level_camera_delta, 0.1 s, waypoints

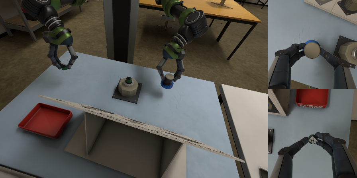R -271 374 444, -2 92 -39, -100 0 6, 17, tips 0 -18 145, 12 16 146, -12 16 146. L 194 389 427, 1 91 -42, -100 0 -2, 32, tips 0 25 145, 12 -25 147, -12 -23 146. Base. Camera 1316, 7 75 66, 100 -9 0

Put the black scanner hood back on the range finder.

R499500500500500500485t500510497i500489496m500491497 L467475500501509501486t500489497i500510497m500509497 B500500500
